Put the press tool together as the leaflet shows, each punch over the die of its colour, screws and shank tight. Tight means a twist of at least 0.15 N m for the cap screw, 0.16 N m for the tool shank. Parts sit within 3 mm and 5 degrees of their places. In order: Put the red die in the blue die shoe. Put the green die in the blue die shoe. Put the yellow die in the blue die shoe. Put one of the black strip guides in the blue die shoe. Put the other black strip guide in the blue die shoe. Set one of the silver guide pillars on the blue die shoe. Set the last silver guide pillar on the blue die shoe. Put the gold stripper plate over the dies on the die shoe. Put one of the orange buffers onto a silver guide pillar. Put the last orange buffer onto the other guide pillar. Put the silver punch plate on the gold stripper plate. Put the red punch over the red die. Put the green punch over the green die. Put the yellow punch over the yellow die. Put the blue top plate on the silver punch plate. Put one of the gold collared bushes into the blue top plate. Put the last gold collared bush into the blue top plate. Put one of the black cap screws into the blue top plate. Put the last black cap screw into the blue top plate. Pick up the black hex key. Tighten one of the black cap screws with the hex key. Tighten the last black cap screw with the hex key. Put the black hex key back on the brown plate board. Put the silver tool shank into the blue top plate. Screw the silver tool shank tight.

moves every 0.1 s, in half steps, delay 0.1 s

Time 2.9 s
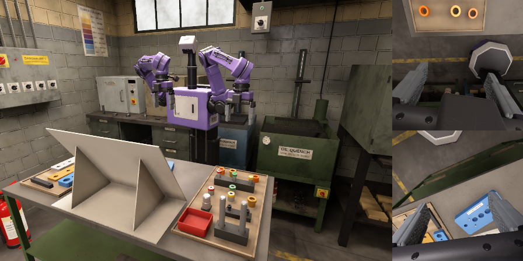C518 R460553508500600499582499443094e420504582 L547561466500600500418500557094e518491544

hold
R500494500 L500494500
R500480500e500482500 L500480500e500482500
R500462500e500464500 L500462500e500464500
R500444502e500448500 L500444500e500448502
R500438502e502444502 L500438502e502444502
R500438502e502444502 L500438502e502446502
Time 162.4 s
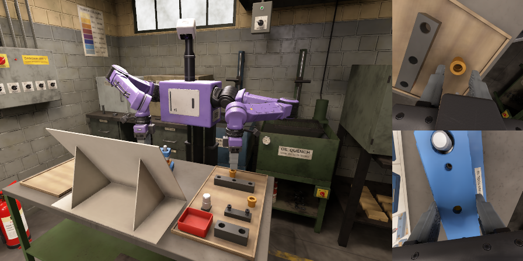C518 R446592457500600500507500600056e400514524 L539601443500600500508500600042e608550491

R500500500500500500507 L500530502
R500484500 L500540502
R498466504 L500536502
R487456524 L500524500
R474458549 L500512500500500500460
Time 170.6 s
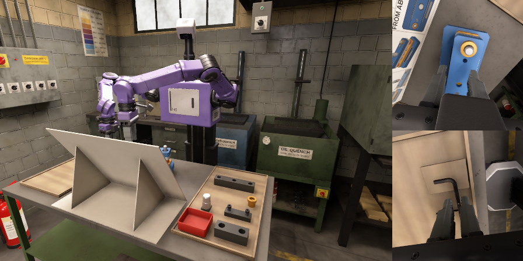C518 R387606512500600500537500593015e365524588 L435578454500600500507500600037e513506472

L626502434e611488470
L626508436e609496474
L626512436500500498505e607502480
L626514436e605508484
L626518434e602514488
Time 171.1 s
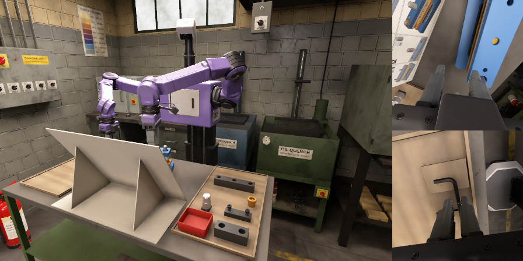C518 R387606511500600500537500593015e365525588 L462578440499600500507500600042e537503466

L626520434e600520491
L626522434e596524497
L624522436e592528501
L624524436e588530505
L624524436e584534507
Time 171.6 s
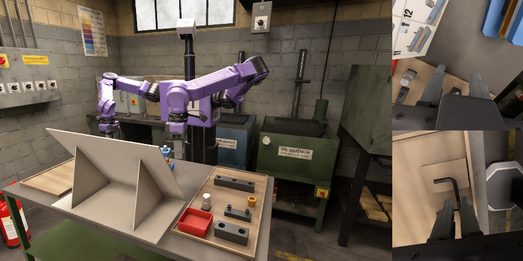C518 R387606511500600500537500593015e365525588 L488582426499600500507500600042e559507464

L624526436e578536509
L624528436e572540510
L622530436
L620532438
L620534438
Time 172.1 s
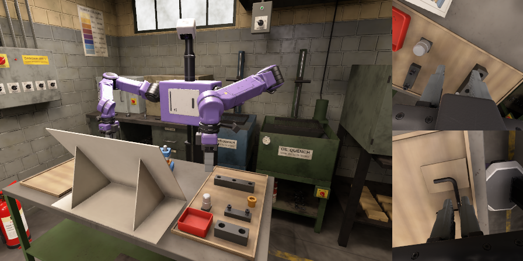C518 R387606511500600500537500593015e365525588 L514588413500600500507500600042e576515466

L620538438
L618540440e538542507
L612542444
L594542451
L567542464
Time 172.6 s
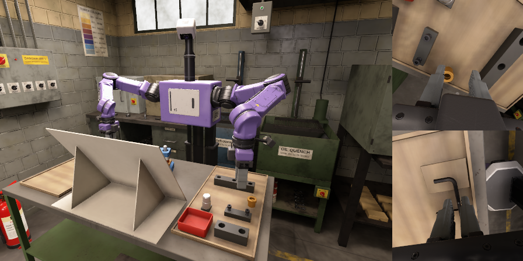C518 R387606511500600500537500593015e365525588 L539596400500600501507500600042e585523468

L541532477
L518518491
L504504496498502500500
L500500500
hold
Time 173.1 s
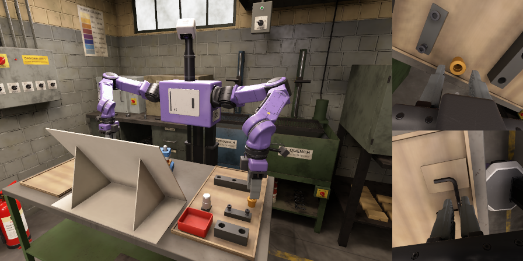C518 R387606511500600500537500593015e365525588 L547601396500600500508500600042e586527468

L500500500500500500500
L500508500
L498524500
L498536502
L500538500
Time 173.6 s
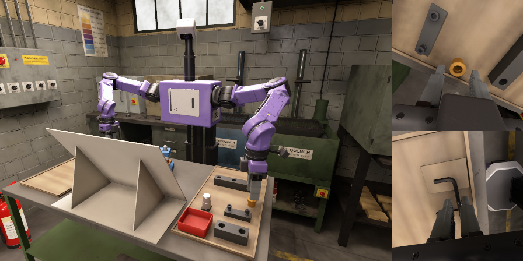C518 R387606511500600500537500593015e365525588 L546604396500600500508500600042e586527468

L500528500
L500516500
hold
hold
hold
L502500500500500500460
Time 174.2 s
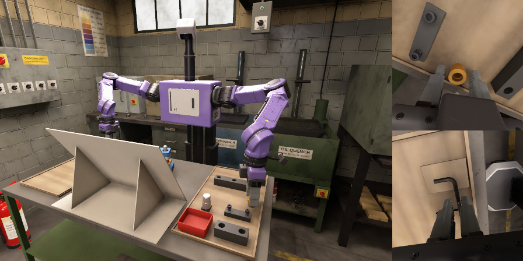C518 R387606511500600500537500593015e365525588 L546608396500600500508500600042e585528467

L502500500500500500460
L500500500500500500471
L500500500
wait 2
L498482502
L492464506
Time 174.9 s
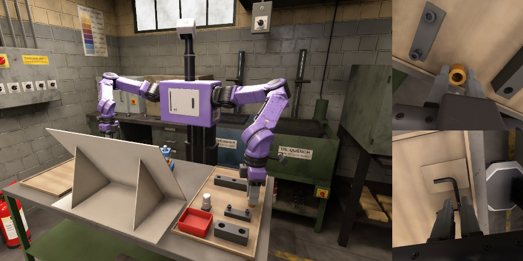C518 R387606511500600500537500593015e365525588 L546608396500600500508500600029e585528467

L471444521
L447434542e510478512
L424432559
L412434569
L403440573
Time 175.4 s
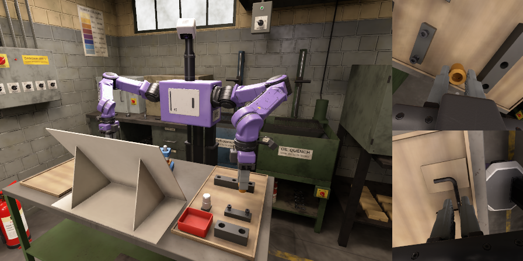C518 R387606511500600500537500593015e365524588 L537596403500600499508501600029e587525469

L401444577
L399448579e474462499
L399450579e468460497
L397452578e460458495
L397452578e454452496
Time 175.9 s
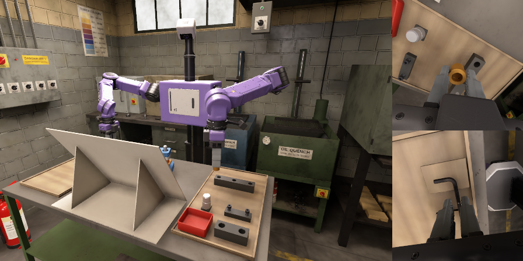C518 R387606511500600500537500593015e365525588 L516585419500600499508501600029e583516470

L397456580e446452496
L397458580e440452498
L395458580e434452500
L395460580e428452501
L393464580e424454503
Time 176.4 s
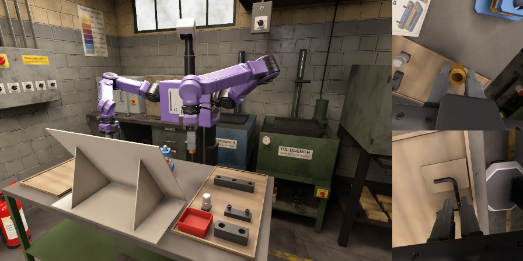C518 R387606511500600500537500593015e365525588 L495576436500600500508500600029e571506469

L395468580e420458505
L397474578e418464505
L405482573
L424496557
L449508540
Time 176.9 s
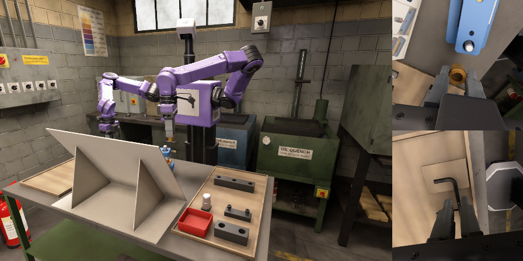C518 R387606511500600500537500593015e365524588 L473570452501600500508500600029e554497470

L471512523
hold
hold
hold
hold
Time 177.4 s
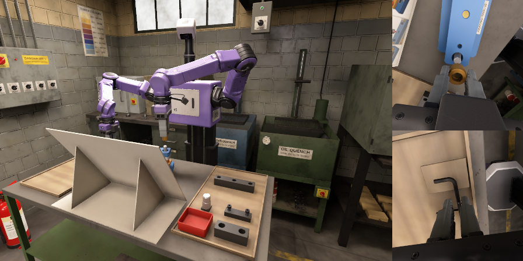C518 R387606511500600500537500593015e365524588 L468571456500600500508500600029e548496471

L500514500
L498526498
L498534498
L498530498
L500528500
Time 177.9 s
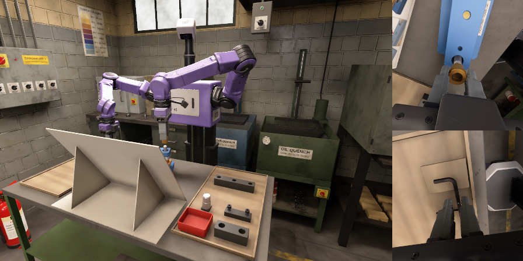C518 R387606511500600500537500593015e365524588 L468575456500600500508500600029e547497470

L500528500
L500538502e496518486
L502548502
L502552502
L502544500
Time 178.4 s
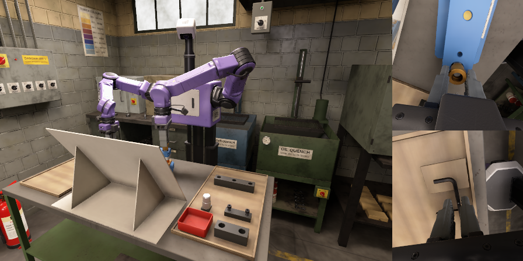C518 R387606511500600500537500593015e365524588 L468584456500600500508500600029e546500468

L502528502
hold
hold
hold
L502502500500500500510
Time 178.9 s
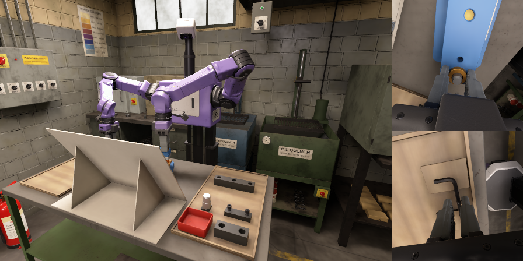C518 R387606511500600500537500593015e365524588 L468588456500600500508500600029e545501466

L502502500500500500508
hold
hold
L500488500
L500470500
L506456492
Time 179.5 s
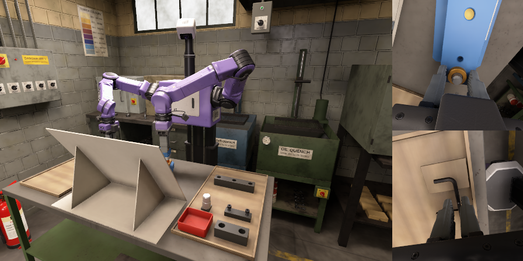C518 R387606511500600500537500593015e365524588 L468588456500600500508500600037e545501466

L521450475
L542458453502506500500e546504500
L560472430502518500500e560520492
L569486422500530500500e563534486
L567496422500540498500
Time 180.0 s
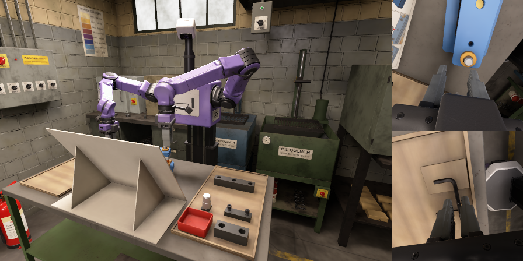C518 R387606512500600500537500593015e365524588 L473579450499600500511500599037e552501467

L560500430500546498500
L554504436500548498500
L554506438498548500488
L554508438498546500500
L556510436498546500500
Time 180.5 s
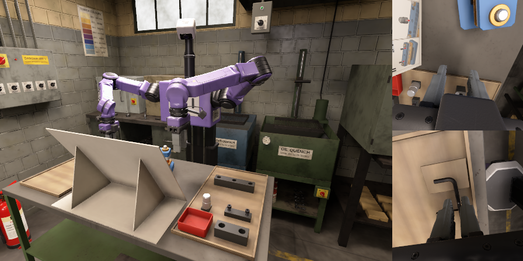C518 R387606511500600500537500593015e365525588 L486579434500600501543500590025e563508465

L554510436500546500500e530538491
L554510438500546500500e528540491
L554512438500546500500
L554514438498546500500
L554516438498546500500
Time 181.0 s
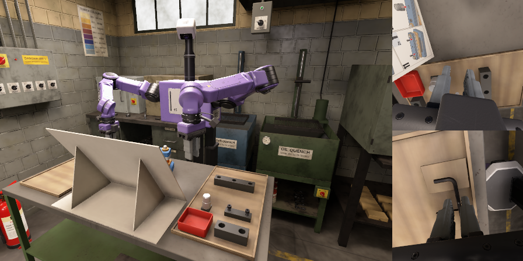C518 R387606511500600500537500593015e365525588 L498581421500600501571500571025e570516463

L554516438498548500500
L552518438500548498500
L552520440500548498500
L552522440500546500500
L552526440498546500500
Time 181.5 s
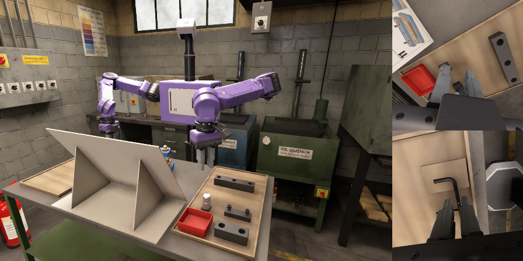C518 R387606511500600500537500593015e365525588 L510585408500600501591500542025e573522462

L554530438498546500500
L556538436498542500500e496538488
L558548432498534500500
L552556440500524500500
L538556457
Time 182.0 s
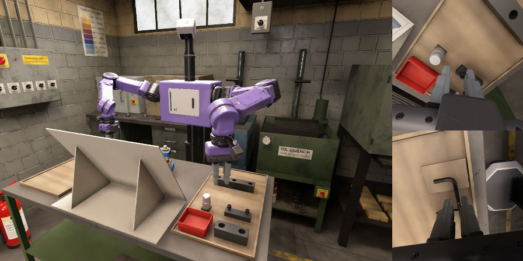C518 R387606511500600500537500593015e365525588 L521592394500600500599500511025e572529460

L519542477
L506524492
L500508498
hold
hold
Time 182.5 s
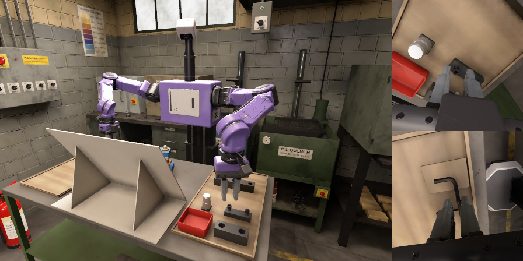C518 R387606511500600500537500593015e365525588 L526600388500600501600500506025e570533459

hold
L498504500498486500500
L496508500498472500500
L496512500500462500500
L496512500500460500500
L496512500500460500500
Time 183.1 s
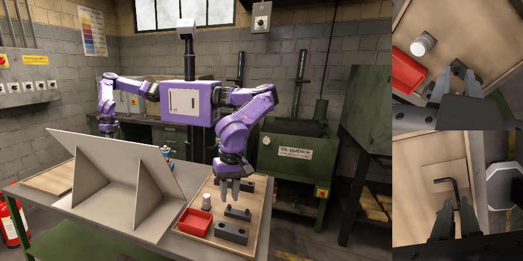C518 R387606511500600500537500593015e365525588 L526601388500600500598500518025e570532459

L496510500500458500500
L498512500500458500500
L498512500500460500500
L500518500500472500500
L498522500e500510500
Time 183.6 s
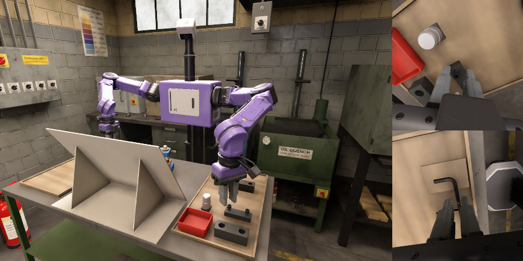C518 R387606511500600500537500593015e365525588 L525604388500600500588500547025e568532458

L500518500e500512498
hold
hold
hold
L500500502500500500475
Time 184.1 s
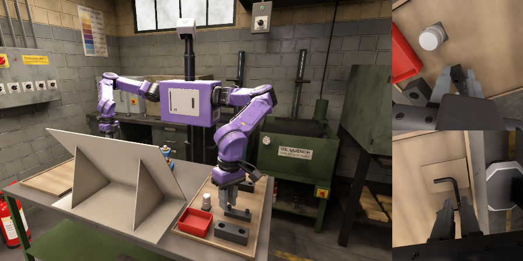C518 R387606511500600500537500593015e365524588 L525607388500600500585500552025e568533458

hold
hold
hold
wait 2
L500480500
L498460502
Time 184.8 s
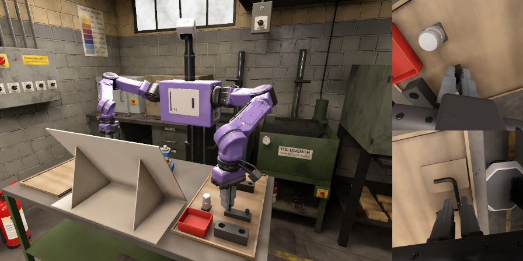C518 R387606511500600500537500593015e365524588 L525607388500600500585500552011e568533458

L488432510
L471420523500502500500
L449422540500514500500
L430434556500526500500e500472506
L424450557500538500500
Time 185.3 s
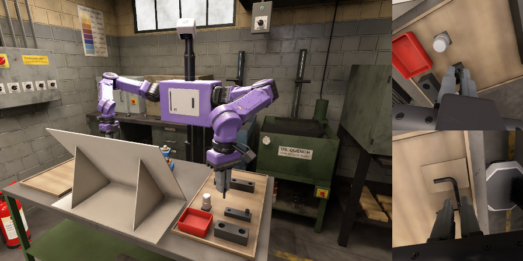C518 R387606511500600500537500593015e365524588 L520593393500600500587500549011e569528459

L430464552500544500500
L438474546502548500500
L444478544502548500500
L444480544502548500500
L444480544500548500500
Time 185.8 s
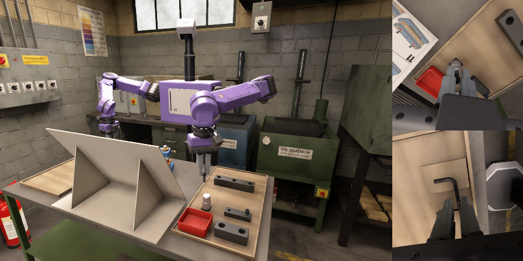C518 R387606511500600500537500593015e365525588 L506586403500600500598500518011e568524460

L442482544500548500500
L444484544500548500500e484500495
L442484544500548500500
L444486544500548500500
L442486544500548500500
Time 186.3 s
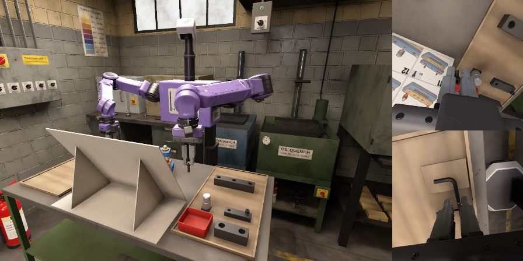C518 R387606511500600500537500593015e365524588 L493582413500600499598500483011e564523459

L442486544502548500500
L444488544502548500500
L444488544502548502500
L442488544500548502500
L442490544500548502500e466502495
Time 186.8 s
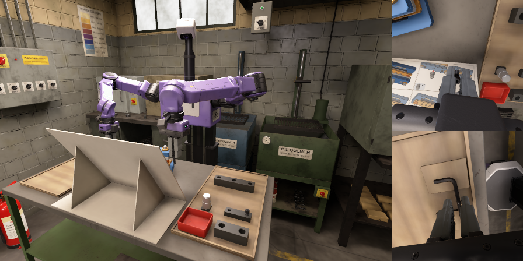C518 R387606511500600500537500593015e365524588 L481579422500600500586500449011e558521458

L442490546500548500500e464504495
L444492546500548500500
L442490544500548500500
L442490544500548500500
L442492544500548500500
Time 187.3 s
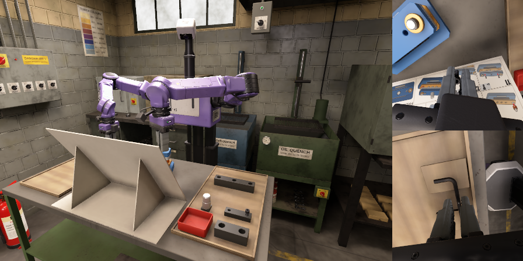C518 R387606511500600500537500593015e365525588 L469577431500600500563500422011e550521457

L442492544500548500500
L442494544500548502500
L442494544500548502500e454510498
L442494546500548502500e452512500
L442496546500548500500e448512502
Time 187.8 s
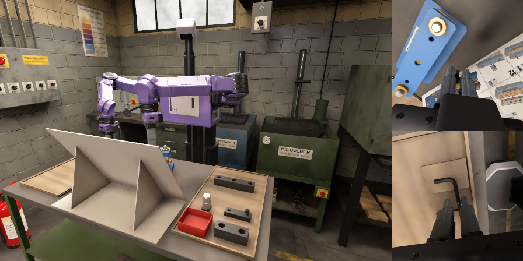C518 R387606511500600500537500593015e365525588 L456576441500600500531500405011e540521457

L438498548500548500500e444510506
L432500552500546500500e438508510
L422502559500538500500e427508515
L418508565500530500500e421506521
L428516558500518502500e433514518
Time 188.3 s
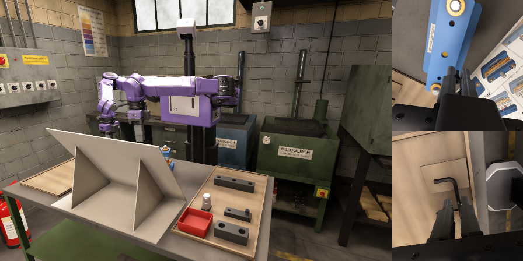C518 R387606511500600500537500593015e365525588 L442576452500600500499500400011e527523458

L448520542
L473516521500502502500
hold
hold
L500500500
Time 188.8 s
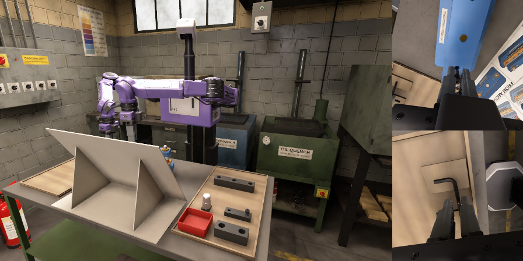C518 R387606511500600500537500593015e365524588 L433579459500600500493500400011e517526461

hold
hold
L500506500
L498512498
L498518498
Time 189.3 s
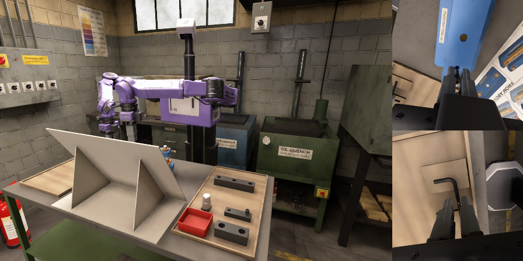C518 R387606511500600500537500593015e365524588 L433579459500600500493500400011e517526461

L498520498
L500524500
L500528500
L502528500
L502526500
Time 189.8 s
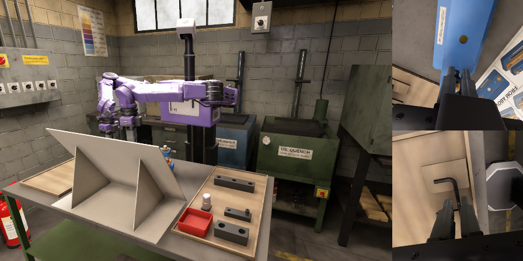C518 R387606511500600500537500593015e365524588 L433584458500600500493500400011e517528461

L500518500
L500510500500502500500
L500502498500514500500
L498502498500528500500
L498502496500538500500
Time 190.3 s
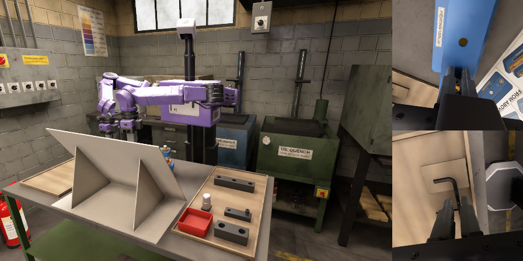C518 R387606511500600500537500593015e365524588 L433587458500600500489500401011e517530460

L498502496500542500500
L498502496500542500500e496518498
L498502496500542500500
L498502496500542500500
L498502498498544500500e496530498
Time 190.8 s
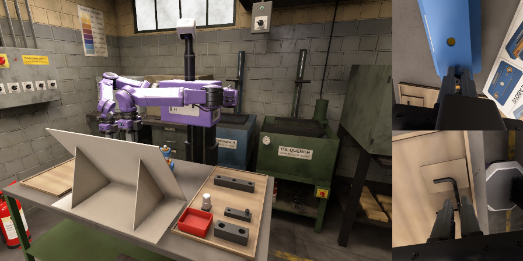C518 R387606511500600500537500593015e365524588 L433587458500600500460500408011e517532460

L496502498498544500500e492566498
Re498506502 L498502498500542500500e488596500
L498502498500528500500e488586504
Re500492498
L500502500500504502500
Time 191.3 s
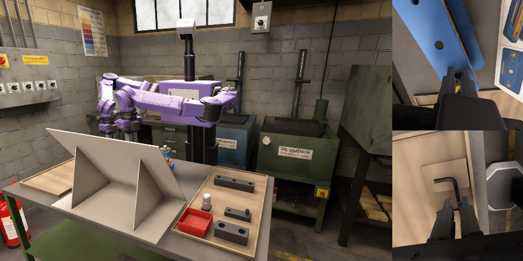C518 R387606511500600500537500593015e365525588 L433587457501600500436500423011e515545460

hold
hold
L500502500500500500510
L500502500500500500509
hold
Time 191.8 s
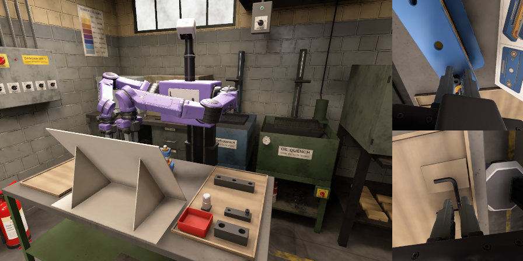C518 R387606511500600500537500593015e365524588 L433587457500600500436500423021e515547460

hold
L500496498
L504482496
L512468492
L537464475500498500500
L561472458500492500500
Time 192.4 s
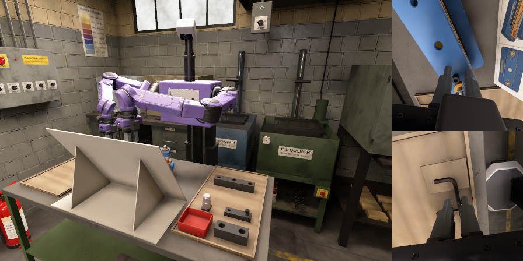C518 R387606511500600500537500593015e365524588 L433585457500600500436500423020e516546460

L582484443500480500500
L588492439500468500500e579496479
L582498443500458498500
L570502450502454498505
L561502458502452498500
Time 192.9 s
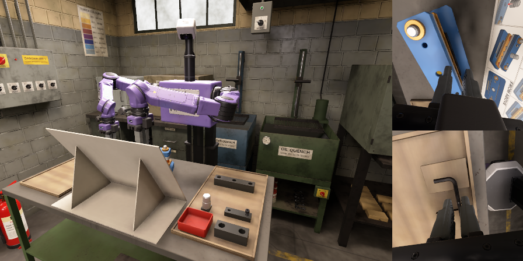C518 R387606511500600500537500593015e365525588 L448581446499600500448499414020e530544455

L557504460500452500500
L557504460500454500500
L557504460500454500500e550500496
L557504460500454500500
L557506460500452500500
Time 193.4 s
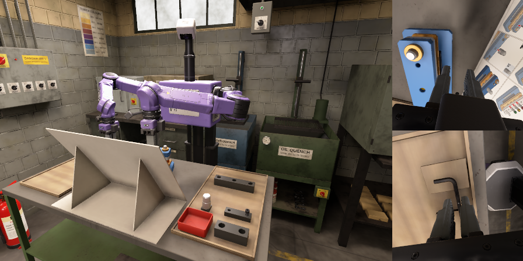C518 R387606511500600500537500593015e365524588 L461582437500600500481500402025e542542453

L557506460500452498500
L557506460500452498500
L557506460500454500500
L557506460500454500500
L557508460500454500500e540500505
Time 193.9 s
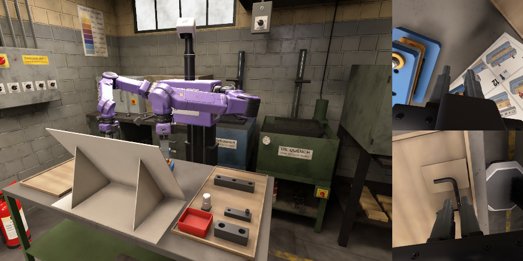C518 R387606511500600500537500593015e365524588 L473583429500600500516500401025e552540454

L557506460500454500500e536502505
L557508460500452500500
L557506460500452500500
L557508462500454500500
L557508462500454500500
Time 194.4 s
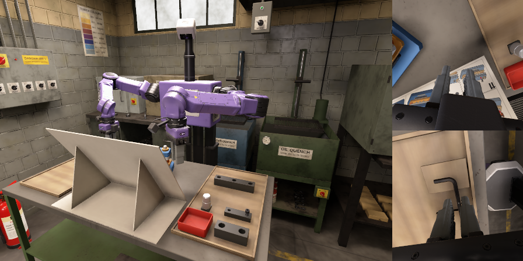C518 R387606511500600500537500593015e365525588 L485585420500600500549500413025e561540455

L557510460500454500500
L555510460500452500500
L555510460500454498500e524506507
L555510462500454498500
L557510460500454500500
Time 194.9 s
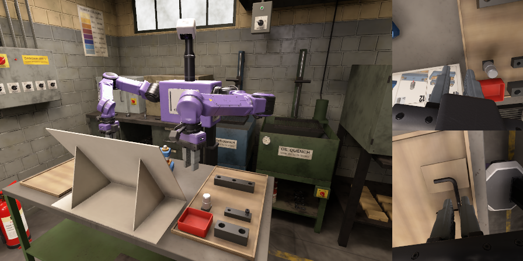C518 R387606511500600500537500593015e365524588 L498587412500600500576500435025e568540457

L557512460500452500500
L557510460500452500500
L555510462500452500500
L557512462498454500500
L555514462498454500500
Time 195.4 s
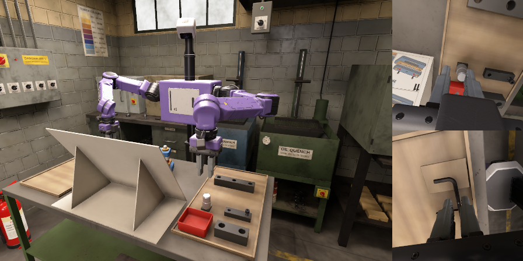C518 R387606511500600500537500593015e365524588 L510589403500600500594500465025e572540459

L557514460500454498500
L557514460500454500500e508510502
L562516456500454500500
L570520452500454500500
L578526445500462500500
